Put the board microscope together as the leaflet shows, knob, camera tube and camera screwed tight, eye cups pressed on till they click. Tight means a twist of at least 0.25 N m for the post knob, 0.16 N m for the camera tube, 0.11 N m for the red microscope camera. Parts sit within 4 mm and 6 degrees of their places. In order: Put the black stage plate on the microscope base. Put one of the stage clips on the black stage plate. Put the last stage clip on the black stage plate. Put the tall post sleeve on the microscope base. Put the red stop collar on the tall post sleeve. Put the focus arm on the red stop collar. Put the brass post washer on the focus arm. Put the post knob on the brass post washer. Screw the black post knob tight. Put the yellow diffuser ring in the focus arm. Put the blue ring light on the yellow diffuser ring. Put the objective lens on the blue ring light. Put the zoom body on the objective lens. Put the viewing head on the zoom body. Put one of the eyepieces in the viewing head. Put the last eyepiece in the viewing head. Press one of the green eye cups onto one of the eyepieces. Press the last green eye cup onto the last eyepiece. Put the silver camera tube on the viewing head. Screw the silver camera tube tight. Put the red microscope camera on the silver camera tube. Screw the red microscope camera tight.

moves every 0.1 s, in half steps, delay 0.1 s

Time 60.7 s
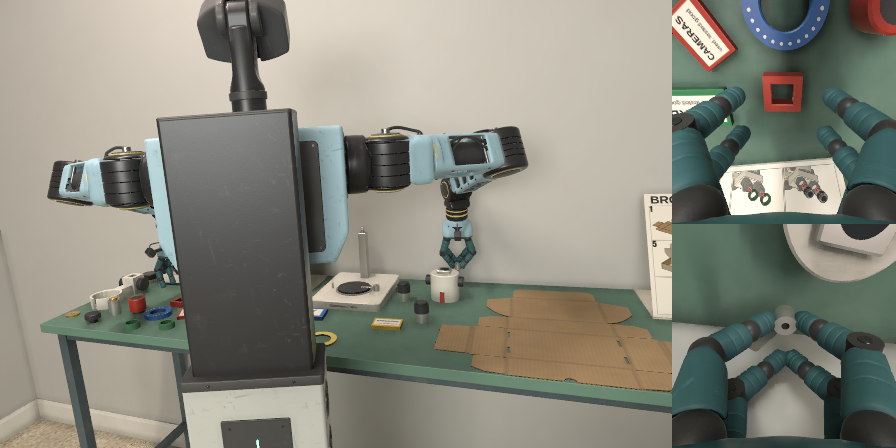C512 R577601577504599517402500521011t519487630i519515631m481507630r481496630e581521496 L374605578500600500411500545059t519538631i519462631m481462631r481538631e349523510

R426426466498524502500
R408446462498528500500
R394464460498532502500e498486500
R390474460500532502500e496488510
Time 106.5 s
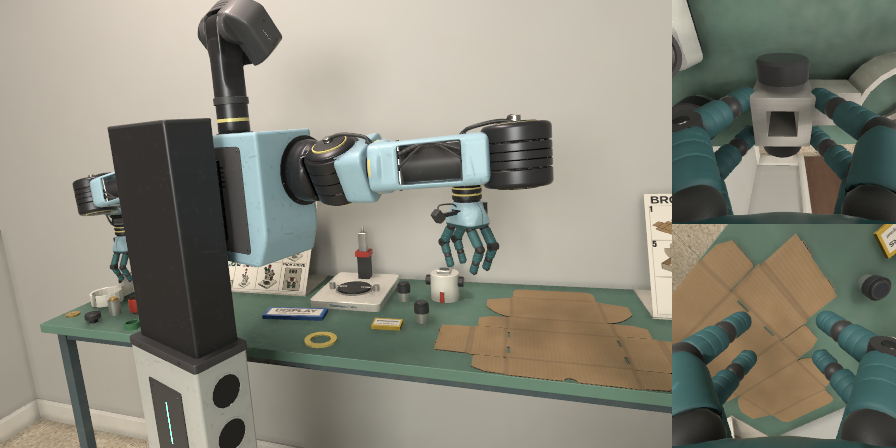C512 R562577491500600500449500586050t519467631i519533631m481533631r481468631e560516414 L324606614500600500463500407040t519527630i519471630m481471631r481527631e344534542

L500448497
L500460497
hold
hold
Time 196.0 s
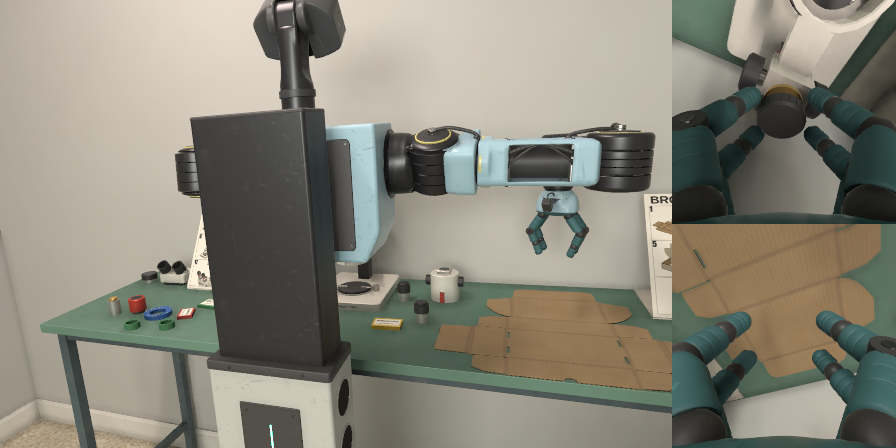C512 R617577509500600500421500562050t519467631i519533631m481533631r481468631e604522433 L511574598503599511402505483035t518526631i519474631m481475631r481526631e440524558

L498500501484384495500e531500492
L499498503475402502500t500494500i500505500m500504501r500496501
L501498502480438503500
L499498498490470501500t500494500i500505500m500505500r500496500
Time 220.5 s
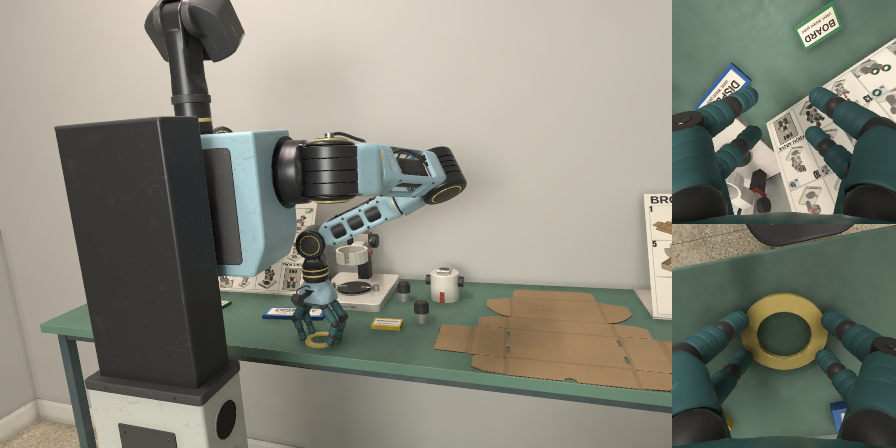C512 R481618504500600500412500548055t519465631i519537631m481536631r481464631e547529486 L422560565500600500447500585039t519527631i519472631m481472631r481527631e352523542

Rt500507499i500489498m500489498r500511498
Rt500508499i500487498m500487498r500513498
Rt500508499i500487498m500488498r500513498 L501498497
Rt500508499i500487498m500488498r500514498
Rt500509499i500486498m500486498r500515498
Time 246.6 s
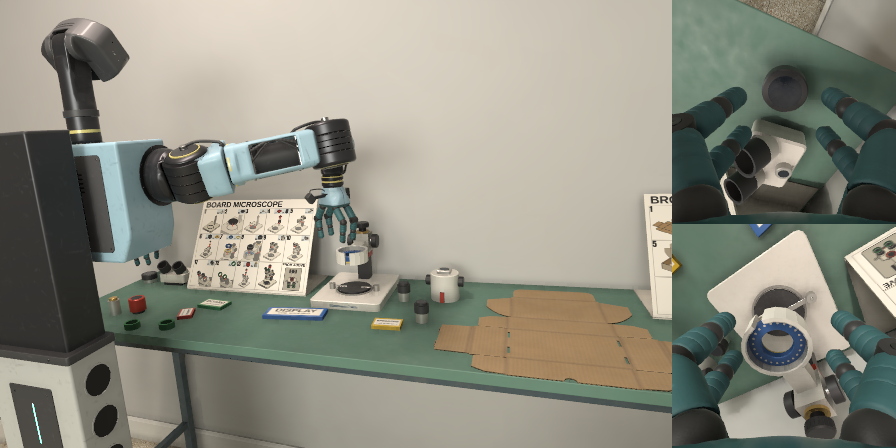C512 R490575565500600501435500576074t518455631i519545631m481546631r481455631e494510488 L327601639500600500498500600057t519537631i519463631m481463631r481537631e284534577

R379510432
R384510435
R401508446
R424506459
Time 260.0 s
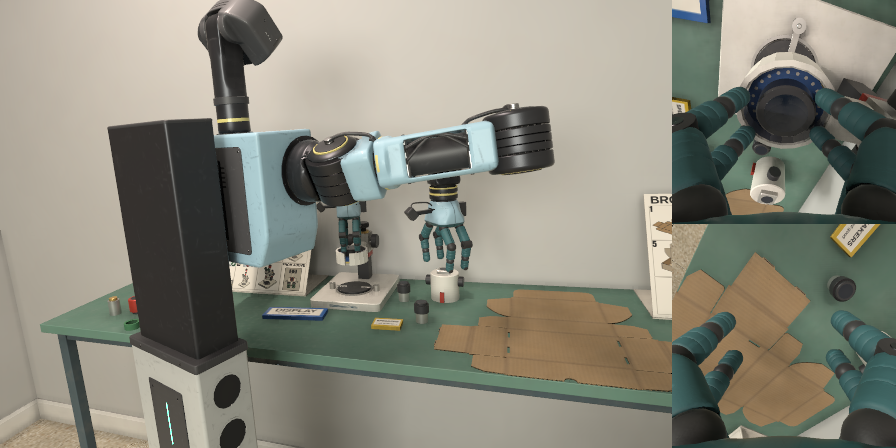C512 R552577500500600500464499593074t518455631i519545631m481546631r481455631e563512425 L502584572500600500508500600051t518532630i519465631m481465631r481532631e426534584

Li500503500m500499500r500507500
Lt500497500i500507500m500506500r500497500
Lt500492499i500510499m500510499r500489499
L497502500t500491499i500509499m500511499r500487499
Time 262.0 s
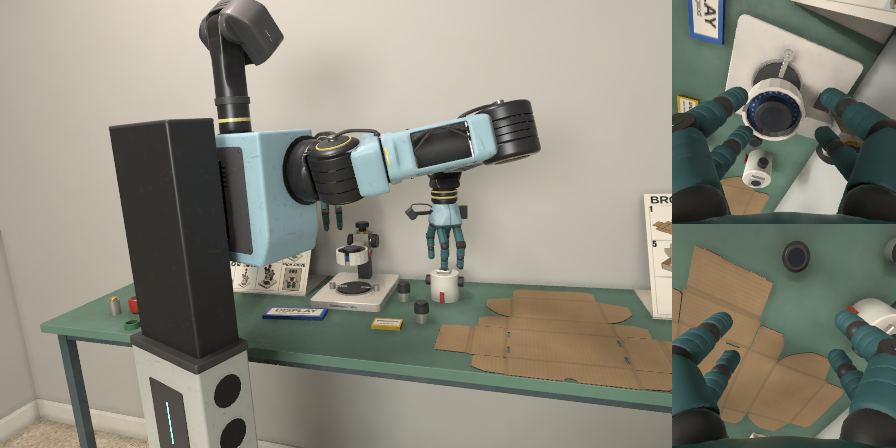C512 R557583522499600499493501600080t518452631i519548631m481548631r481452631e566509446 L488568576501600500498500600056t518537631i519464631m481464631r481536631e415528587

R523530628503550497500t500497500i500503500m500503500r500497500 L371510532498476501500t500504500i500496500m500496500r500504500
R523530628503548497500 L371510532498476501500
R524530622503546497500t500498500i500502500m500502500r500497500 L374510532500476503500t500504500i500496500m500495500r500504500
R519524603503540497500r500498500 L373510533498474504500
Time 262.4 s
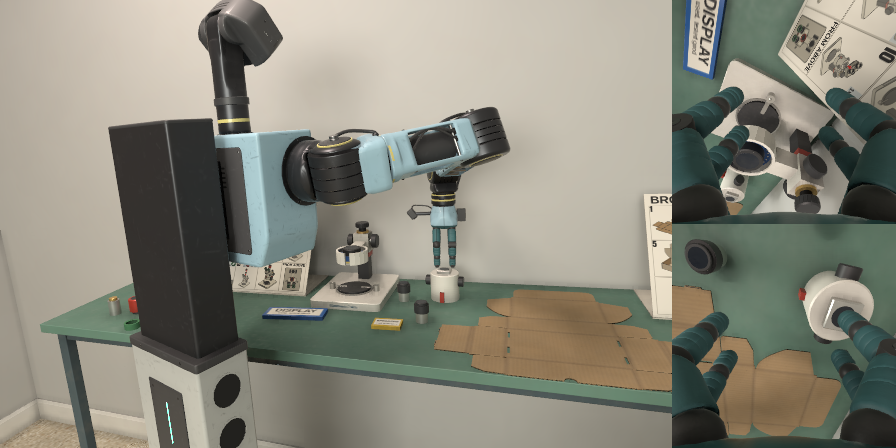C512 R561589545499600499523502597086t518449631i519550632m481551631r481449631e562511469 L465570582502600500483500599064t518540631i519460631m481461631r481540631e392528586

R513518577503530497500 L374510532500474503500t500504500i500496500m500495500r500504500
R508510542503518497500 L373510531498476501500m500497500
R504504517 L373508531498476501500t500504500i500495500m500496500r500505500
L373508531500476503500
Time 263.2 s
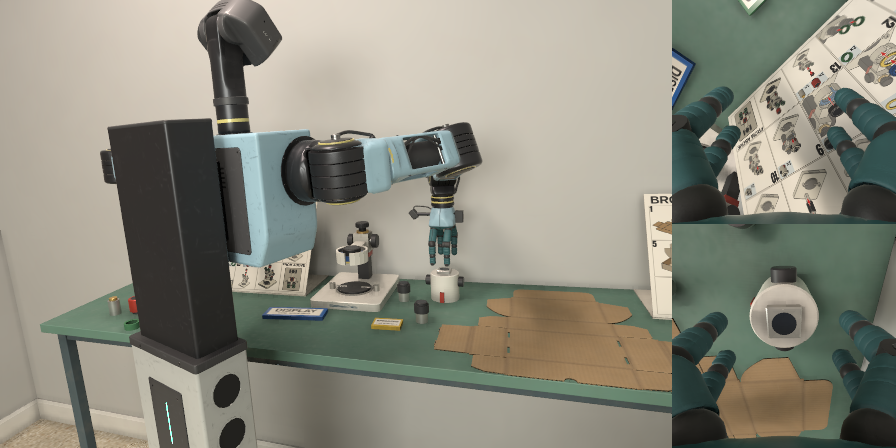C512 R564592559500600500539500592087t518448631i519551632m481552631r481448631e554518485 L421574595501600499454501589079t518547631i519452631m481453631r481548631e353517563

L376508531501474502500t500504500i500496500m500496500r500504500
L376508531500474503500
L376508531500476503500t500504500i500496500m500496500r500504500
L376508531501476502500
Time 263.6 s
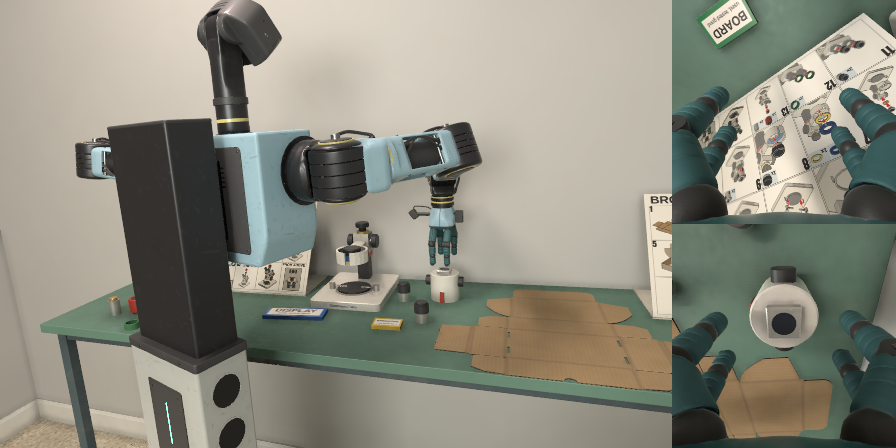C512 R564592559500600500539500592087t518448631i519551632m481552631r481448631e554517485 L398575601501600499441501581086t518551631i519449631m481449631r481551631e345512549

L377508532501476502500t500504500i500496500m500495500r500504500
L377508530501476502500e489496468
L377508530501476502500t500504500i500496500m500495500r500504500
L376508531501476502500m500497500
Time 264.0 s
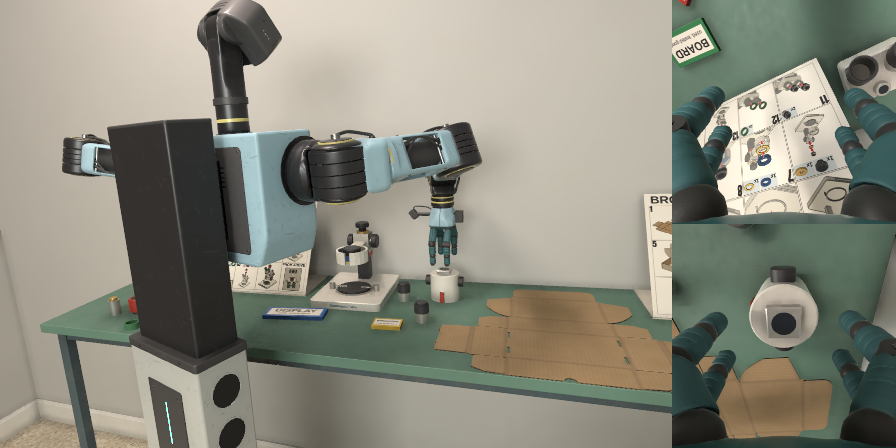C512 R564592559500600500539500592087t518448631i519551632m481552631r481448631e554517485 L376577607501600499430501571094t518556631i519445631m481445631r481555631e342509540

L378508534501474502500t500504500i500495500m500496500r500505500
L382512541500472503500m500497500
L391518550500470503500t500505500i500494500m500495500r500506500
L414532569500468503500r500504500
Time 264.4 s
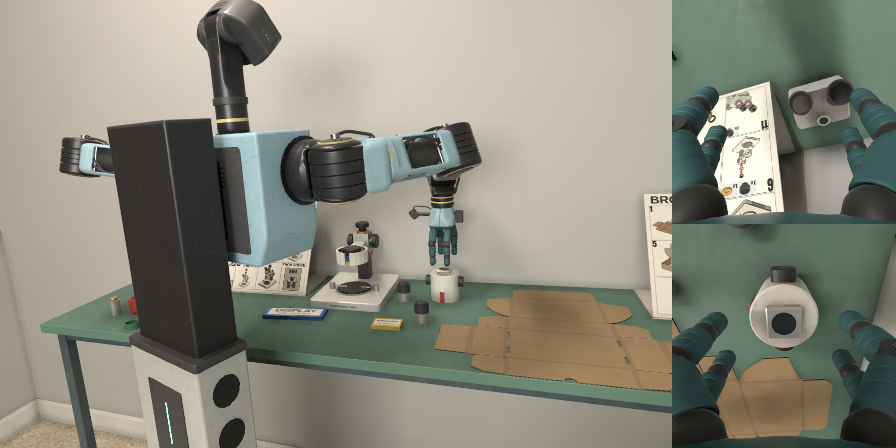C512 R564592559500600500539500592087t518448631i519551632m481552631r481448631e554517485 L354579614502600499419502559103t518560631i519440631m481440631r481560631e341509539

L447544587503466503500t500505500i500495500m500495500r500505500
L490552598503468503500
L522552598503470503500i500497500m500497500r500503500
L538544579503478503500t500501500
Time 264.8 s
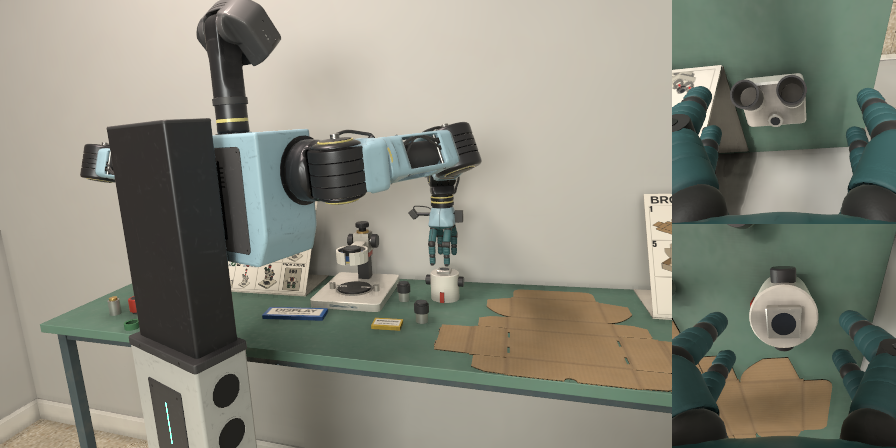C512 R563592559500600500539500592087t518448631i519551632m481552631r481448631e554517485 L346587629502600499409502541112t518565631i519435631m481435631r481565631e346514552

L537532558503484503500
L525518531
hold
hold
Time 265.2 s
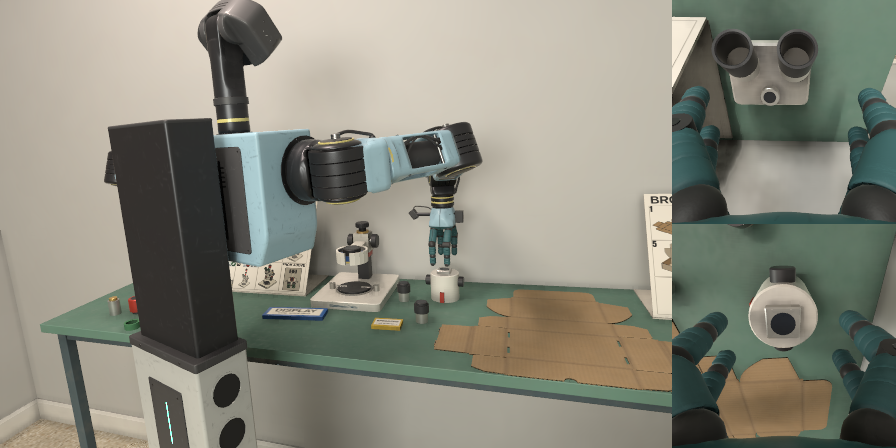C512 R564592559500600500539500592087t518448631i519551632m481552631r481448631e555517485 L351593639501600499406501533112t518566631i519434631m481434631r481566631e354520564

hold
hold
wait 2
R501498494 L503496497
L503496497
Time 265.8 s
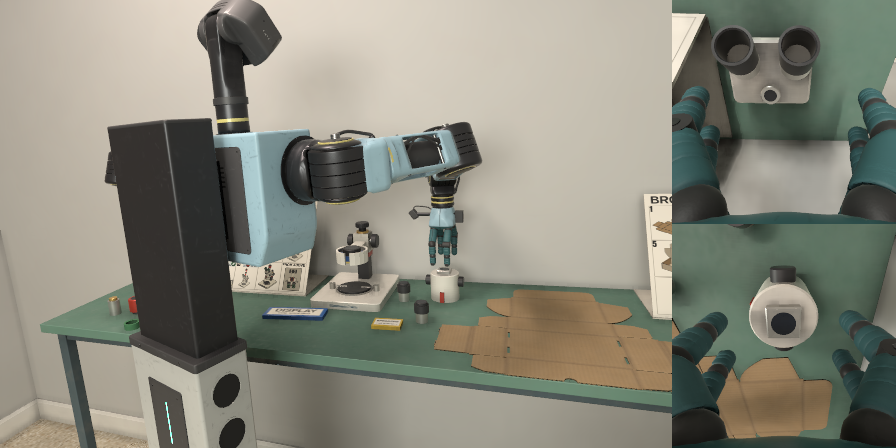C512 R564592559500600500539500592087t518448631i519551632m481552631r481448631e554517485 L351593639500600500406500533112t518566631i519434631m481434631r481567631e354520565

hold
hold
R500522497
R500546497
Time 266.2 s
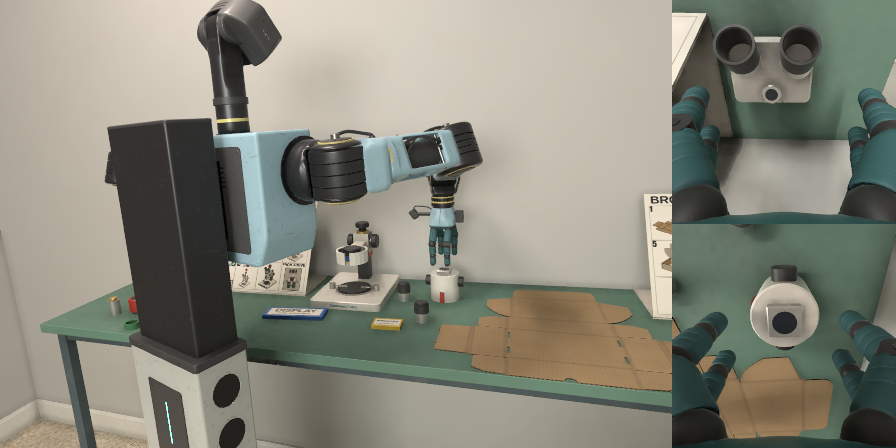C512 R564592558500600500539500592087t518448631i519551632m481552631r481448631e555517484 L351593639500600500406500533112t518566631i519434631m481434631r481567631e354520565

R500564497e489528514
R500568497
R500562497
R500550497
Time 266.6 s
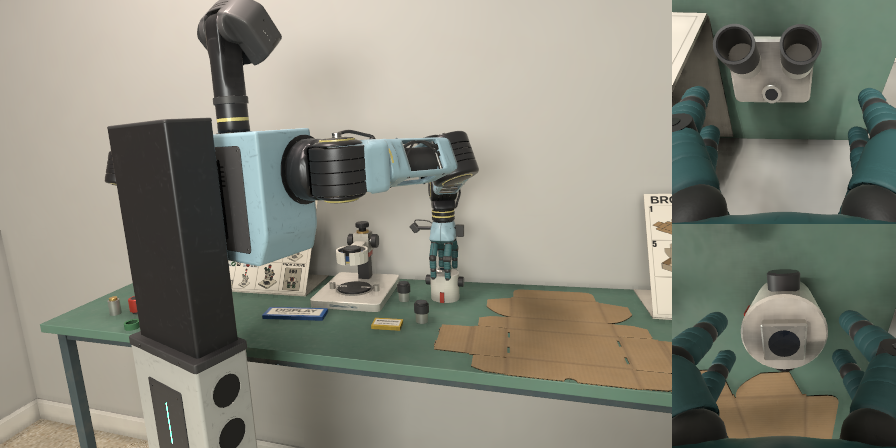C512 R564603558500600500540501592087t518448631i519551632m481552631r481448631e553522486 L351593639500600500406500533112t518566631i519434631m481434631r481567631e355520565

R500530497
hold
R500502497502500499500
hold
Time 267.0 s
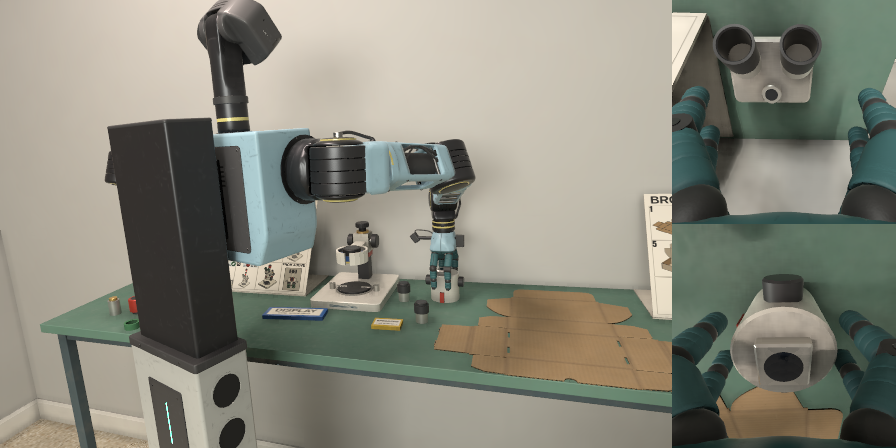C512 R564608558500600500539500592087t518448631i519551632m481552631r481448631e552526487 L351593639500600500406500533112t518566631i519434631m481434631r481567631e355520565

hold
Rt500505500i500496500m500496500r500504500
R500498497
Rt500505500
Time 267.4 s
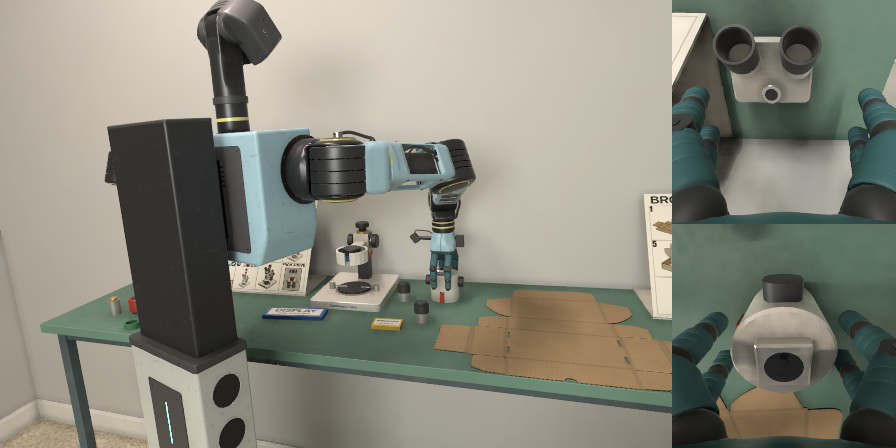C512 R564608558500600500539500592084t518450631i519550632m481550631r481449631e552526487 L351593639500600500406500533112t518566631i519434631m481434631r481567631e355520565

Rt500505500i500496500m500496500r500504500
Rt500505500i500496500m500496500r500504500
Rt500505500m500496500r500504500
Rt500505500i500496500m500496500r500504500
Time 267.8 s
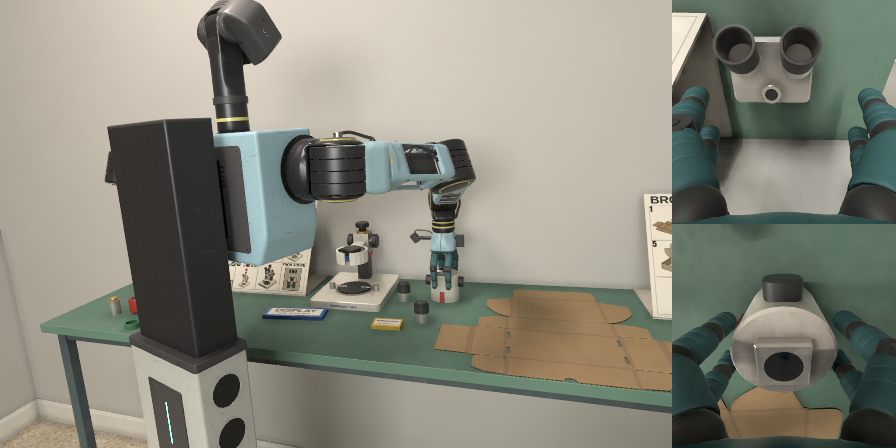C512 R564608558500600500539500592073t518456631i519546632m481546631r481454631e552526487 L351593639500600500406500533112t518566631i519434631m481434631r481567631e355520565

Rt500505500i500496500m500496500r500504500
Rt500505500i500496500m500496500r500504500
Rt500499500i500496500m500496500r500504500
Rt500499500i500496500m500496500r500504500
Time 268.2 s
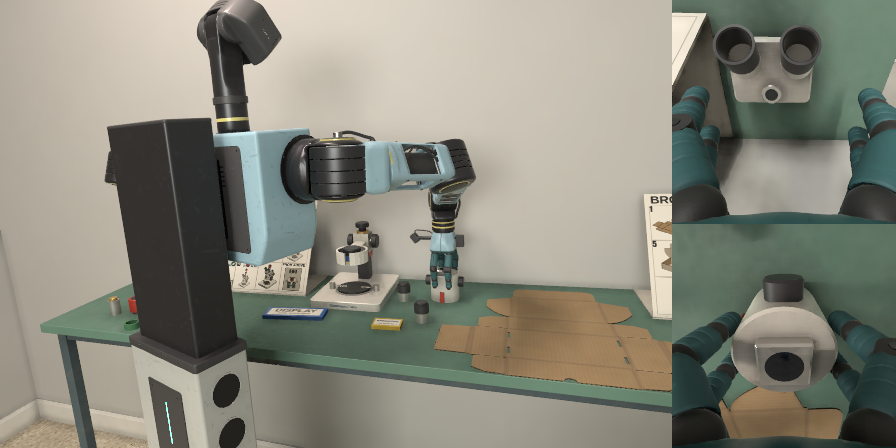C512 R564608558500600500539500592066t518460631i519542631m481542631r481458631e552526487 L351593639500600500406500533112t518566631i519434631m481434631r481567631e355520565

Ri500501500m500496500r500504500
Rm500496500r500505500
Rt500505500i500494500m500494500r500506500
Rt500515499i500478497m500480497r500521497
Rt500524496i500465492m500466492r500534492
Rt500525495i500462489m500462489r500538489
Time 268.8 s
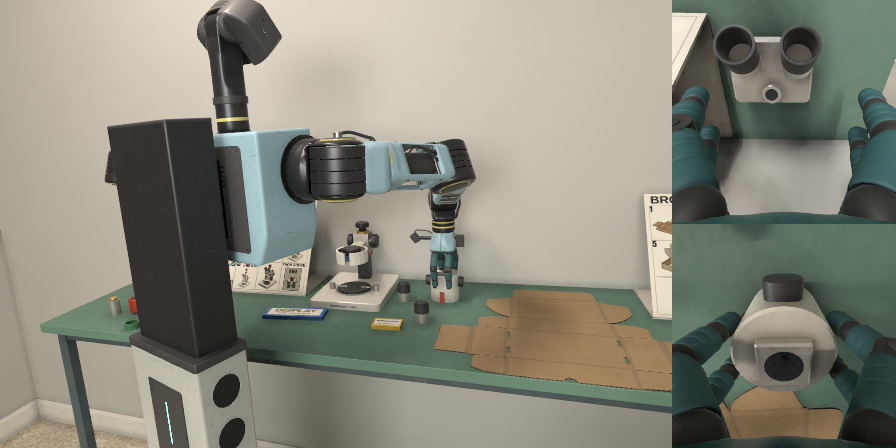C512 R564608558500600500539500592063t518460631i519540632m481539631r481461631e552526487 L351593639500600500406500533112t518566631i519434631m481434631r481567631e355520565

hold
R500496497
R500486497
R500472497
R500456497
R499448496
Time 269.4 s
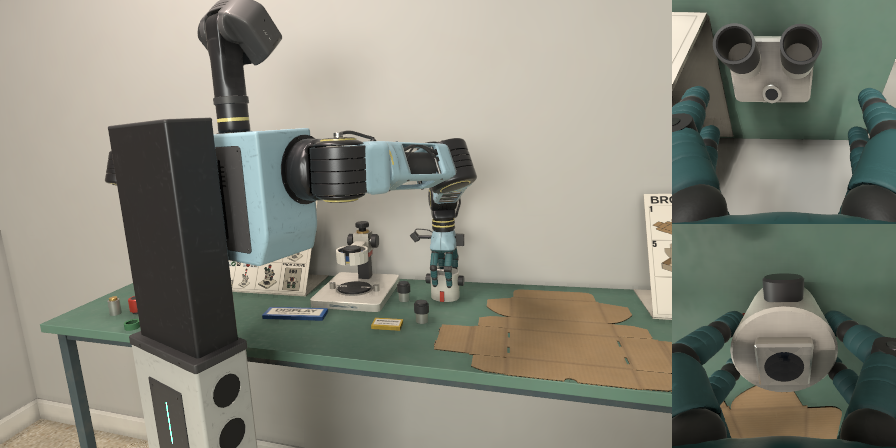C512 R564607558500600500539500592060t519462631i519538631m481538631r481462631e553525487 L352593640500600500406500533112t518566631i519434631m481434631r481567631e355520565

R497446497
R500452497
R500468497
R500484497
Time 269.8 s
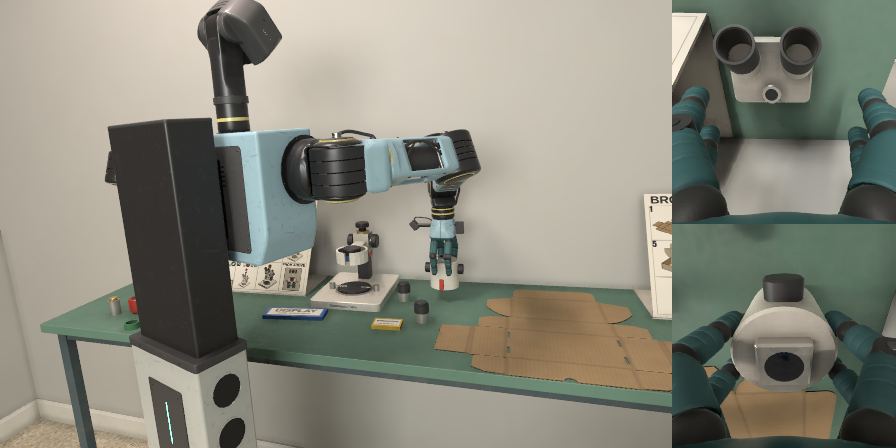C512 R564598558500600500539500592060t519462631i519538631m481538631r481462631e554521485 L351593639500600500406500533112t518566631i519434631m481434631r481567631e355520565

hold
hold
R495470497
R489444499e500470497
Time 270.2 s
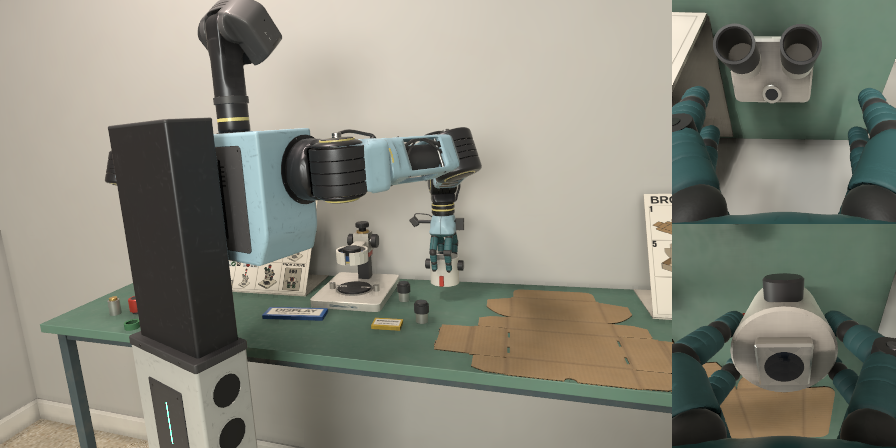C512 R564597558500600500539500592060t519462631i519538631m481538631r481462631e554520485 L351593639500600500406500533112t518566631i519434631m481434631r481567631e355520565

R467420504500498500500e497456500
R447410507e493452503
R428408512500498500500e488452507
R419410514500498500500e483454514 L500498497
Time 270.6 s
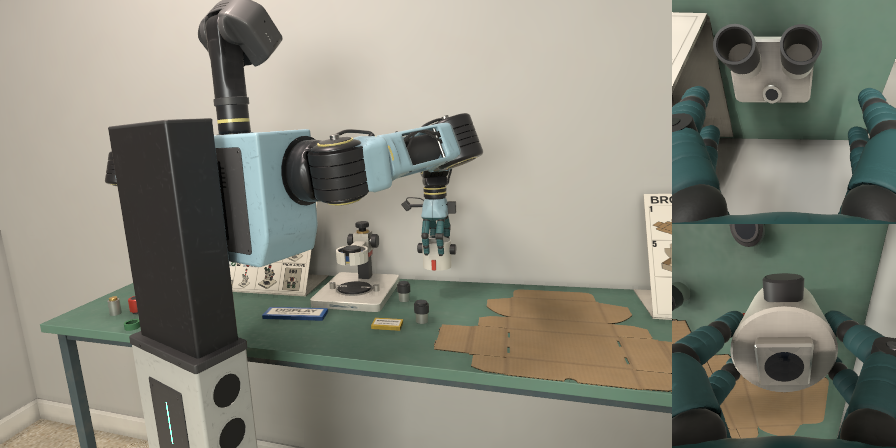C512 R558584560501600500539500592060t519462631i519538631m481538631r481463631e554513484 L351593639500600500406500533112t518566631i519434631m481434631r481567631e354520564

R414414515500496500500e478458518
R413416516e474460521
R407422516501496502500e469460525
R403428517
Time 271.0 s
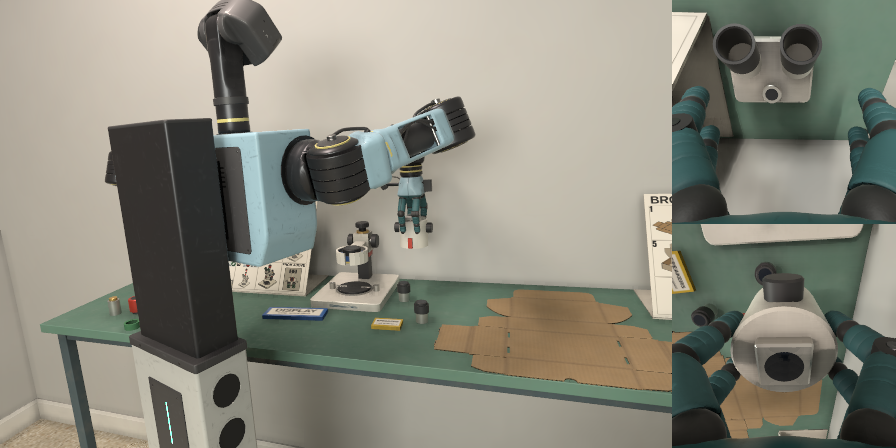C512 R543569563501600500537499593060t519462631i519538631m481538631r481463631e551505486 L352593639500600500406500533112t518566631i519434631m481434631r481567631e354520565

R396442517
R391456518500496500500
R387474522
R387486522500496500500e444492545
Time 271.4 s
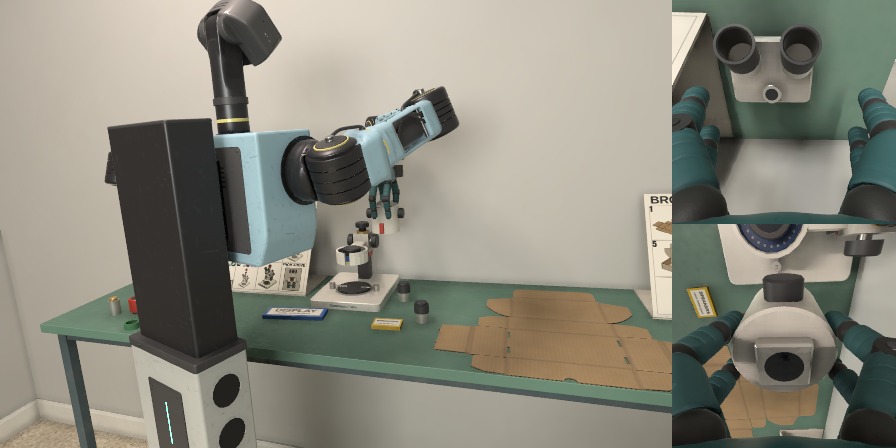C512 R524560567501600501535499594060t519462631i519538631m481538631r481463631e545500491 L351593639500600500406500533112t518566631i519434631m481434631r481567631e354520564

R390500520e444500545
R400514516501498502500e446504541
R431530510
R464540503
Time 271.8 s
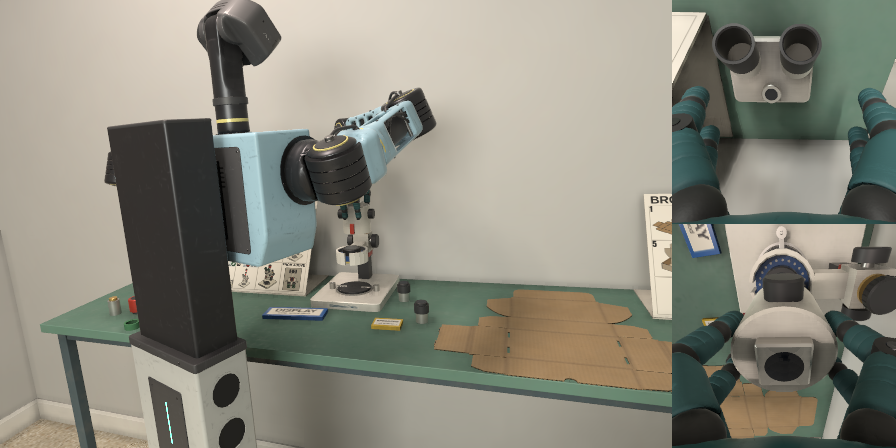C512 R505561571501600500534499594060t519462631i519538631m481538631r481463631e535499499 L351593640500600500406500533112t518566631i519434631m481434631r481567631e354520564

R489530499
Ri501463489m501463489r501536489
R500500497i501463489m501463489r501536489
Ri501463489m501463489r501536489
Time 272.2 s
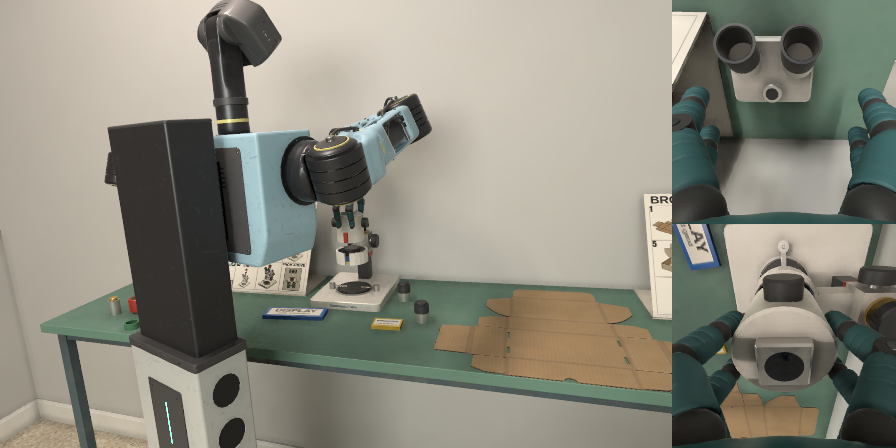C512 R502566572500600501534499594060t519462631i519538631m481537631r481463631e533502501 L352593640500600500406500533112t518566631i519434631m481434631r481567631e354520564

Ri501463489m501463489r501536489
R500500497i501463489m501463489r501536489
R502514496i501463489m501463489r501536489
R502530496i502463489m502463489r502536489
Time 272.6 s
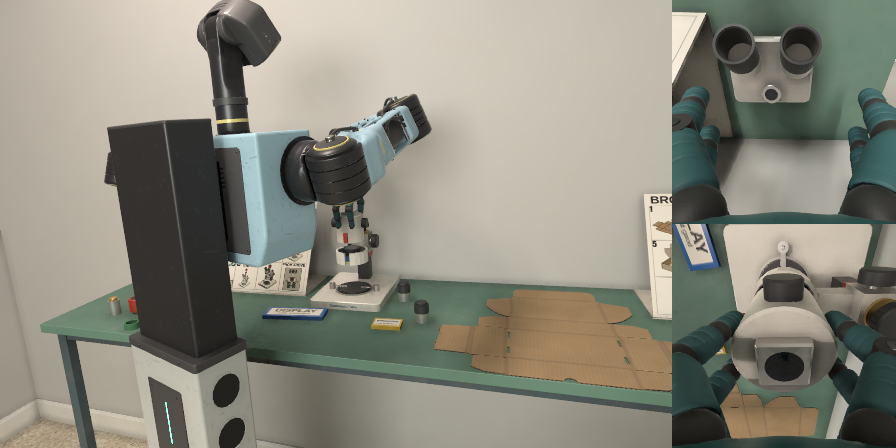C512 R502567572500600501534499594060t519462631i519538631m481538631r481463631e533502501 L351593639500600500406500533112t518566631i519434631m481434631r481567631e354520564

R500536497i502463489m502463489r502536489
R500534497i502463489m502463489r502536489
R500528497i502463489m502463489r502536489
R500524497i502463489m502463489r502536489
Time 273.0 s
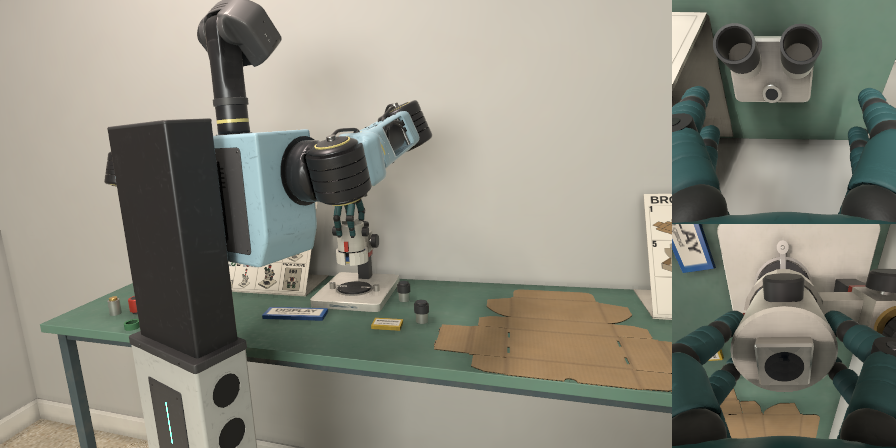C512 R502573572500600501534499594060t519462631i519538631m481537631r481463631e534505502 L351593640500600500406500533112t518566631i519434631m481434631r481567631e354520564

R500514497i502463489m502463489r502536489
Ri502463489m502463489r502536489
Ri502463489m502463489r502536489
R499496496i502463489m502463489r502536489
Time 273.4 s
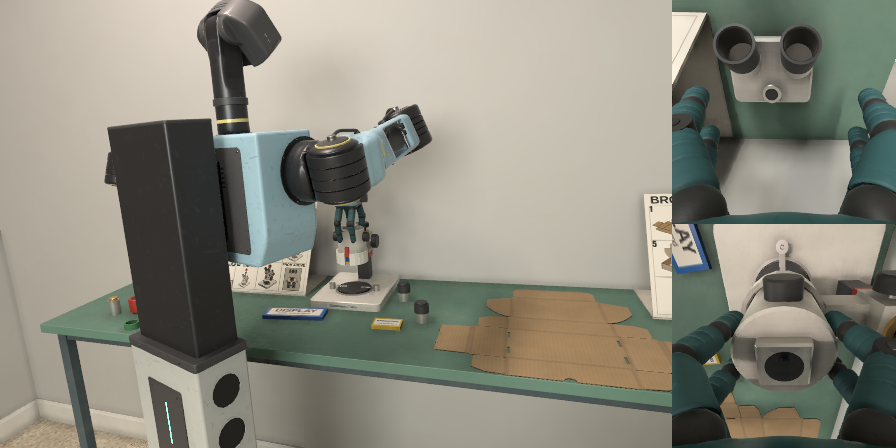C512 R502576572500600501534499594060t519462631i519538631m481537631r481463631e534507503 L351593639500600500406500533112t518566631i519434631m481434631r481567631e354520564

Ri502463489m502464489r502536489
R499498496t499517497i502472494m502472494r502528494
Rt500506499i501490499m501490499r501510499
Rt500499500i500501500m500501500r500499500
Rt500497500i500503500m500503500r500497500
Rt500495500i500505500m500505500r500495500
Rt499488500i500512500m500512500r500488500
Rt499489500i500512499m500513499r500488499
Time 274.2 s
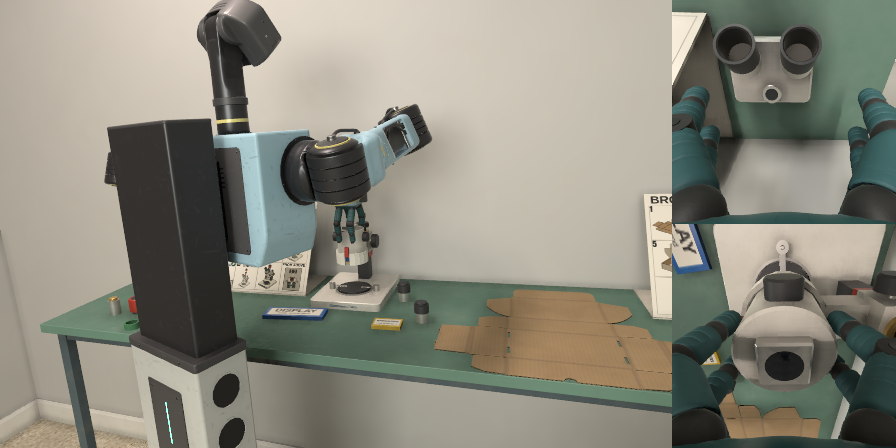C512 R502576572500600501534499594067t520459631i519542631m481541631r481459631e534507503 L351593639500600500406500533112t518566631i519434631m481434631r481567631e354520564

Rt499493501i500507500m500508500r500492500
Rt500499500i500501500m500502500r500497500
Rt500501500
Rr500501500
hold
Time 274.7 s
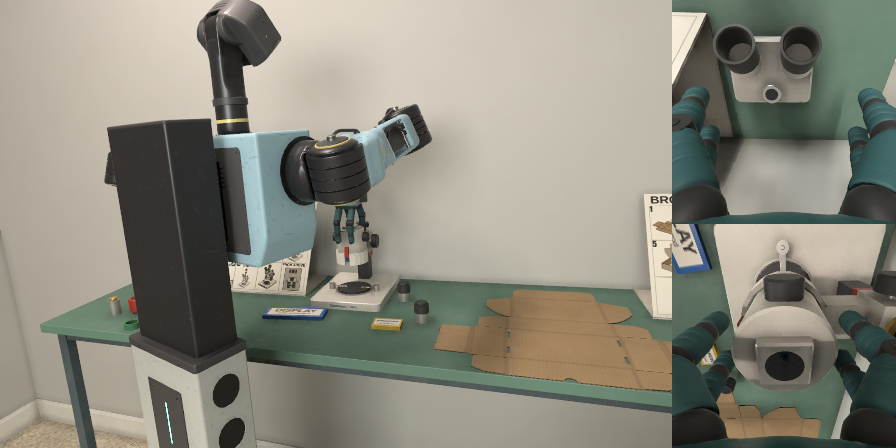C512 R502576572500600501534499594084t519450631i519550631m481551631r481450631e534507503 L351593639500600500406500533112t518566631i519434631m481434631r481567631e354520564

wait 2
R500496497
R500482497
R500466497e493480501
R500446497
R502432496
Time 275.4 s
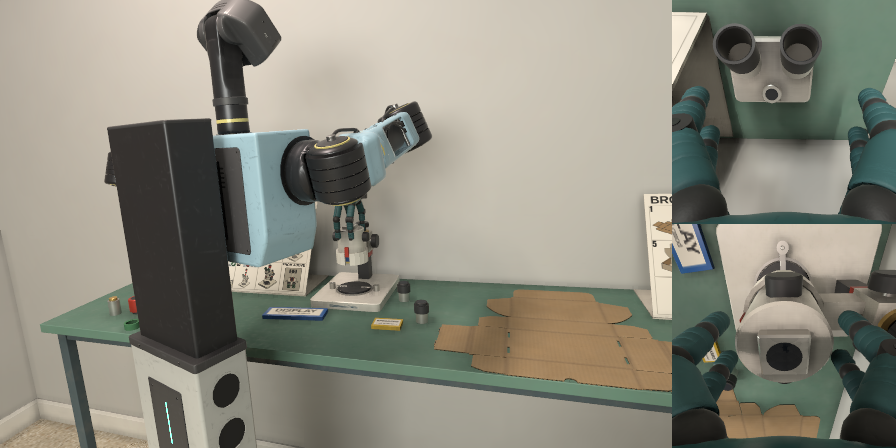C512 R502573572500600501534499594084t519450631i519550631m481551631r481450631e534506502 L351593639500600500406500533112t518566631i519434631m481434631r481567631e354520564

R501434494
R501446494
R500468497
R500484497
